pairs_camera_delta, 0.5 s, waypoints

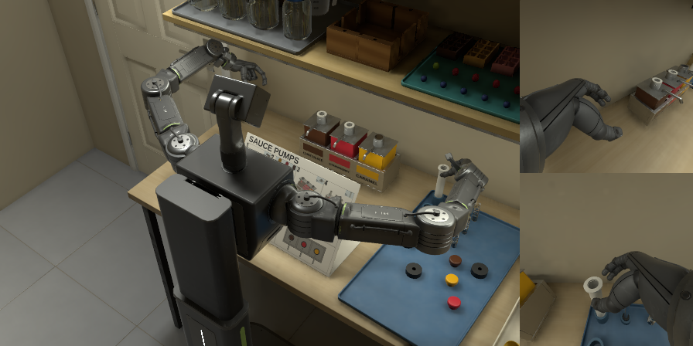R 589 -7 1816, -38 18 91, 79 -44 42, 43, tips 13 12 104, 20 68 105, 5 67 105, -8 34 55, -18 33 50. L -10 -314 2094, 44 89 11, -80 44 -42, 49, tips 13 -8 104, 20 -70 106, 5 -70 106, -8 -34 55, -18 -33 50. Base. Camera 1391, -6 -75 -66

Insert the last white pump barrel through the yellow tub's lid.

R: position x=-10 y=+6 z=+24 thumb thumb_x=+0 thumb_y=+0 thumb_z=+0 index index_x=+0 index_y=+1 index_z=+0 middle middle_x=+0 middle_y=+0 middle_z=+0 ring ring_x=+0 ring_y=+0 ring_z=+0 little little_x=+0 little_y=+0 little_z=-1 | L: position x=+0 y=+0 z=+0 grip=-1 thumb thumb_x=+0 thumb_y=+1 thumb_z=+0 index index_x=+0 index_y=+0 index_z=+0 middle middle_x=+0 middle_y=+0 middle_z=+0 little little_x=+0 little_y=+0 little_z=+0 | base forward=+0 left=+0 turn_left=+0.0
